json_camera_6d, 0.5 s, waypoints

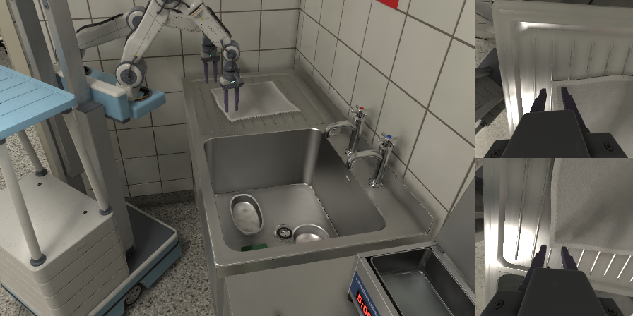R -25 -205 1531, -1 80 59, 94 -19 27, 30. L -124 -370 1757, -1 81 59, 94 -19 27, 30. Camera 1690, 1 -81 -59
{"right": {"position": [-0.025, -0.205, 1.531], "rotation": [-0.334, -0.563, 0.756, 0.943, -0.191, 0.274], "gripper": 0.030}, "left": {"position": [-0.124, -0.370, 1.757], "rotation": [-0.335, -0.557, 0.760, 0.942, -0.193, 0.273], "gripper": 0.030}}

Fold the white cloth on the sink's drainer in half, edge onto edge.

{"right": {"position": [-0.021, -0.172, 1.552], "rotation": [-0.326, -0.564, 0.759, 0.945, -0.186, 0.267], "gripper": 0.030}, "left": {"position": [-0.118, -0.336, 1.777], "rotation": [-0.333, -0.556, 0.761, 0.943, -0.195, 0.270], "gripper": 0.030}}
